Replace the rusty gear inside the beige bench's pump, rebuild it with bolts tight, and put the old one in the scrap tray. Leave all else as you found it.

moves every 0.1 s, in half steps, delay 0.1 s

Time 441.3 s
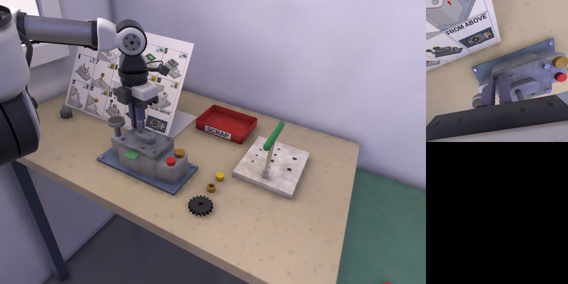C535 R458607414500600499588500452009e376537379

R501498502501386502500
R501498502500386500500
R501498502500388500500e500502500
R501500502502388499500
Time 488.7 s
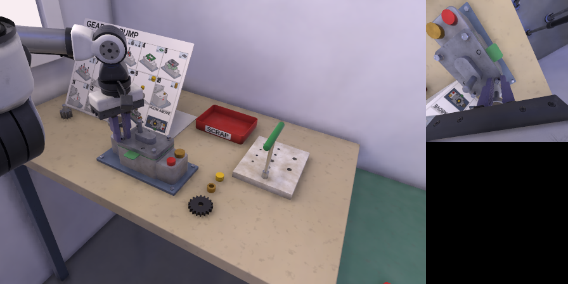C535 R451607401500600500421500439016e367541369

R501500502500612500500
R500500500500612500500
R500500500500606500500
R499500498500590500500
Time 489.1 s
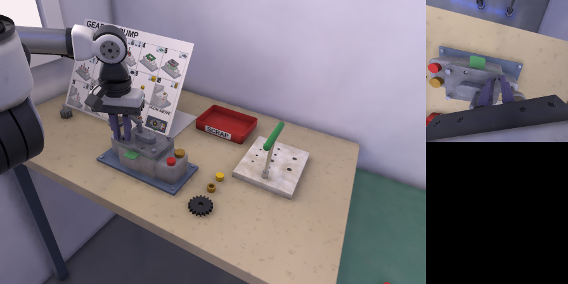C535 R451607401500600500401500513016e367541369

R499500498500566500500
R499500498500534500500
hold
hold
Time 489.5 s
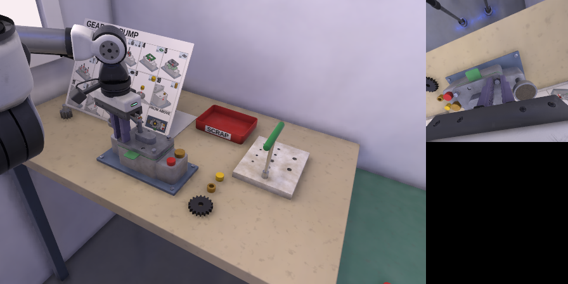C535 R451607400500600500418500558016e367541369

R500500500500500500492
hold
hold
hold
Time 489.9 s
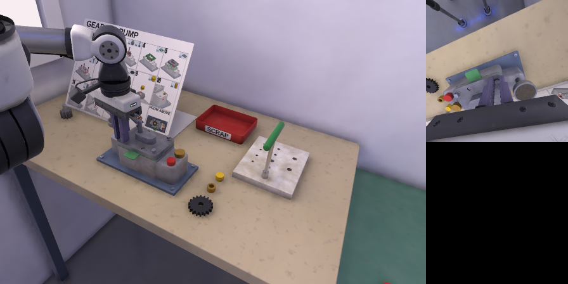C535 R451607401500600500419500558009e367541369

hold
R500500500
R501498502500498500497
R501498502500478500500
R499498503500452500500e500504500
R499498503500422500500
